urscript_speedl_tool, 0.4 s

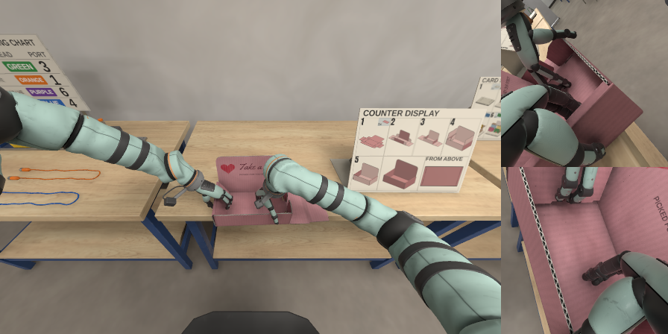R 52 483 287, 19 93 -32, -46 37 81, 81, tips 14 -14 101, 17 84 106, 3 87 103. L -111 484 309, 0 100 0, -100 0 -4, 34, tips 13 -26 104, 18 -72 105, 3 -73 106. Base. Head 0 37. Camera 1374, 0 70 72, 100 0 0

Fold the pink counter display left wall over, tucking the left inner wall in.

speedl(in_tool([0.000, 0.000, 0.000, 0.00, 0.00, 0.00]), a=5) # right
rq_move(0) # right
set_thumb([0.000, 0.000, 0.000]) # right
set_index([0.000, 0.000, 0.000]) # right
set_middle([0.000, 0.000, 0.000]) # right
speedl(in_tool([0.000, 0.006, -0.012, 0.00, 0.00, 0.00]), a=5) # left
rq_move(159) # left
set_thumb([0.000, -0.005, 0.000]) # left
set_index([0.000, -0.003, 0.000]) # left
set_middle([0.000, -0.001, -0.002]) # left
set_base([0.000, 0.000, 0.000])
set_head([0.00, 0.00])
